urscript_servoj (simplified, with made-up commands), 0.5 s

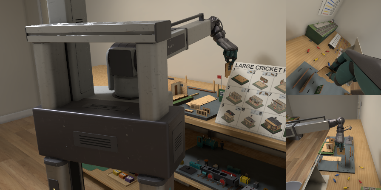R joints 9 95 264 -37 -102 100, 755 -222 225, 2 0 -100, -40 -92 0, 0, tips 15 39 122, 23 54 121, 6 55 123, -8 29 65, -17 31 58. Torso joints 715. Base. Camera -973 -523 550, 87 41 -27, 42 -91 -5
servoj([0.1534, 1.6524, 0.264, -0.6385, -1.7780, 1.7383])
rq_move(254)
set_thumb([0.015, 0.039, 0.122])
set_index([0.023, 0.054, 0.121])
set_middle([0.006, 0.055, 0.123])
set_ring([-0.008, 0.029, 0.065])
set_little([-0.017, 0.031, 0.058])
set_torso([0.715])
set_base([0.000, 0.000, 0.0000])

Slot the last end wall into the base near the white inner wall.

servoj([-0.0048, 1.6582, 0.214, -0.6111, -1.8655, 1.8726])
rq_move(255)
set_thumb([0.016, 0.047, 0.119])
set_index([0.023, 0.050, 0.119])
set_middle([0.006, 0.051, 0.121])
set_ring([-0.008, 0.030, 0.064])
set_little([-0.016, 0.031, 0.059])
